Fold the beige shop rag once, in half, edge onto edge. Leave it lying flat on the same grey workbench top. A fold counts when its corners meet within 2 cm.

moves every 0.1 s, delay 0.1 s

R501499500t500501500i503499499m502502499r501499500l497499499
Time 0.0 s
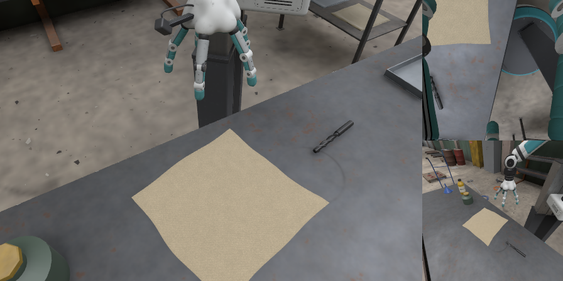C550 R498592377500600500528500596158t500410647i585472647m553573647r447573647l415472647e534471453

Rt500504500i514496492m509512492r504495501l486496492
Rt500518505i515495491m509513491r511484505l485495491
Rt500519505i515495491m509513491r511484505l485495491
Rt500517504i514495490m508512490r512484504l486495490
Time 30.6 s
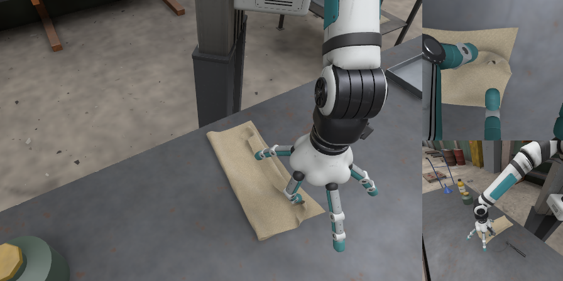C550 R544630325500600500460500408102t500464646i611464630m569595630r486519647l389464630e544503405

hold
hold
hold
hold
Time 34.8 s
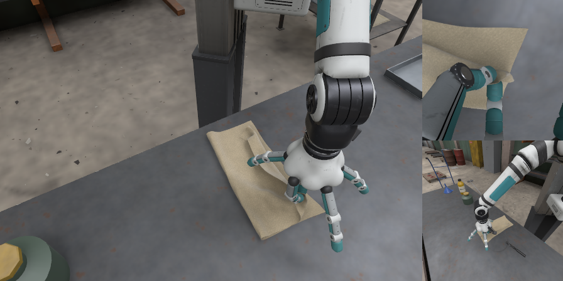C550 R541632326500600500472500404073t500493646i611464630m569595630r497508646l389464630e543504404

R498490504500482500500
R498489504500482500500
R499489504500482500500
R499489504501483500500
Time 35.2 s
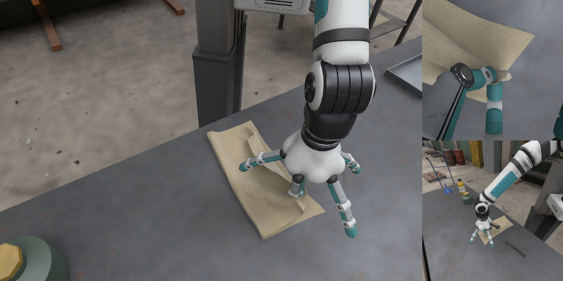C550 R540628327500600500499500400072t500493646i611464630m569595630r497508646l389464630e542501406

R500489504501483500500
R500490503500482500500
R500491503500484500500
R500492503500488500500
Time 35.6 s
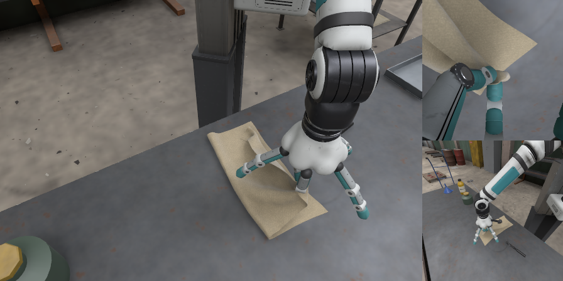C550 R540624328500600500526500403072t500494646i611464630m569595630r497508646l389464630e542498408

R500495502500494500500
R500498501500498500500
hold
hold
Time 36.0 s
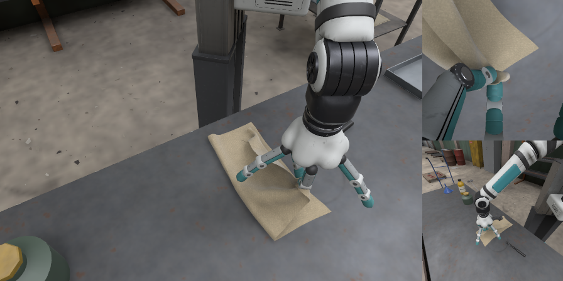C550 R540622329500600500537500407072t500494645i611464630m569595630r497508646l389464630e542497409

R508510503
R515522504
R517529504
R514529503499500500500
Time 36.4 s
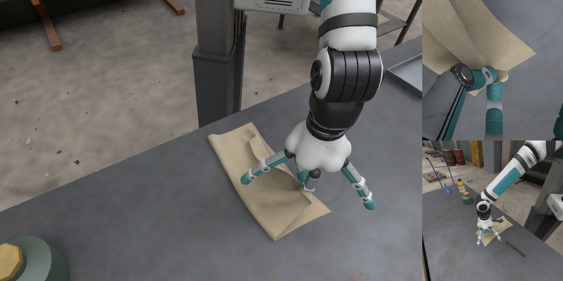C550 R543627329500600501537501407072t500494645i611464630m569595630r497508646l389464630e544499407

R511530503
R508528502
R505517501
R502505501
